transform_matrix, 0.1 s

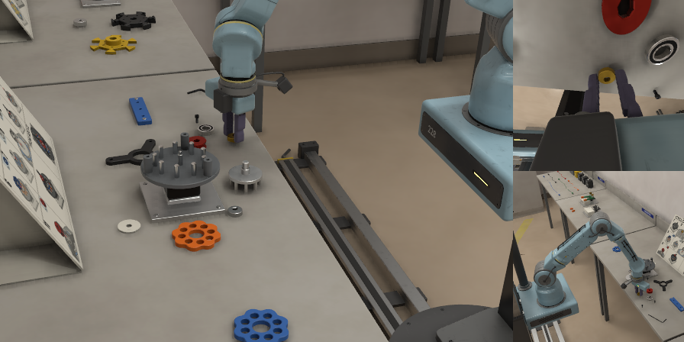R 537 -135 23, 0 0 -100, 34 -94 0, 23. Base. Camera 921 1213 743, -26 -83 -49, -96 29 2
matrix: 0.941 0.339 -0.002 0.537 0.339 -0.941 0.000 -0.135 -0.002 -0.001 -1.000 0.023; gripper: 0.023
base: 0.000 0.000 0.000

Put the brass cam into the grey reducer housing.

matrix: 0.952 0.306 -0.002 0.543 0.306 -0.952 0.000 -0.131 -0.002 -0.001 -1.000 0.052; gripper: 0.018
